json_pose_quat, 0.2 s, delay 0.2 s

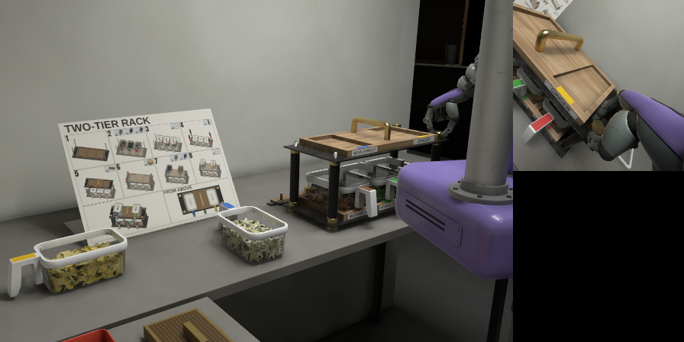R 636 -192 1001, 0 0 -100, 81 58 0, 20, tips 18 33 121, 23 68 123, 6 69 122, -8 30 71, -18 31 64. Base. Camera -608 609 1274, 94 -20 -27, -21 -98 0
{"arm": {"position": [0.636, -0.192, 1.001], "rotation": [0.002, 0.457, 0.890, -0.001], "gripper": 0.020, "thumb": [0.018, 0.033, 0.121], "index": [0.023, 0.068, 0.123], "middle": [0.006, 0.069, 0.122], "ring": [-0.008, 0.030, 0.071], "little": [-0.018, 0.031, 0.064]}, "base": [0.000, 0.000, 0.000]}

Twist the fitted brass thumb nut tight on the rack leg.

{"arm": {"position": [0.634, -0.190, 1.002], "rotation": [0.000, 0.651, 0.759, 0.000], "gripper": 0.005, "thumb": [0.018, 0.048, 0.115], "index": [0.023, 0.058, 0.121], "middle": [0.006, 0.057, 0.118], "ring": [-0.008, 0.030, 0.067], "little": [-0.017, 0.031, 0.062]}}
